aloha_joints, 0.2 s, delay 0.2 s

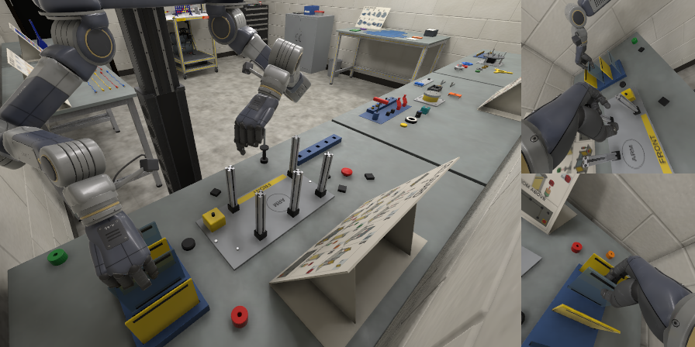R joints 66 58 -81 90 45 -63 22, 554 -320 133, 0 0 -100, 100 0 0, 0, tips 15 39 124, 24 53 126, 6 53 125, -10 40 62, -21 40 56. L joints 32 55 -62 100 74 -84 -26, 434 22 221, 0 -3 -100, -17 99 -3, 20, tips 15 -23 124, 15 -71 126, 7 -43 74, -10 -40 65, -22 -40 58. Torso joints 632. Base. Camera 875 -306 568, -60 50 -63, 64 77 0
[0.559, 0.956, -1.081, 1.752, 1.290, -1.472, -0.460, 0.21, 0.015, -0.023, 0.124, 0.015, -0.071, 0.126, 0.007, -0.043, 0.074, -0.010, -0.040, 0.065, -0.022, -0.040, 0.058, 1.150, 1.012, -1.413, 1.577, 0.780, -1.102, 0.384, 0.00, 0.015, 0.039, 0.124, 0.024, 0.053, 0.126, 0.006, 0.053, 0.125, -0.010, 0.040, 0.062, -0.021, 0.040, 0.056, 0.632, 0.000, 0.000, 0.000]

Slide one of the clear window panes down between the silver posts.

[0.881, 0.899, -1.040, 1.843, 1.244, -1.550, -0.410, 0.21, 0.015, -0.022, 0.124, 0.015, -0.071, 0.126, 0.007, -0.043, 0.074, -0.010, -0.040, 0.066, -0.022, -0.039, 0.060, 1.065, 1.134, -1.316, 1.674, 0.844, -1.269, 0.487, 0.00, 0.017, 0.055, 0.118, 0.022, 0.044, 0.122, 0.005, 0.046, 0.122, -0.010, 0.040, 0.058, -0.021, 0.040, 0.054, 0.632, 0.000, 0.000, 0.000]
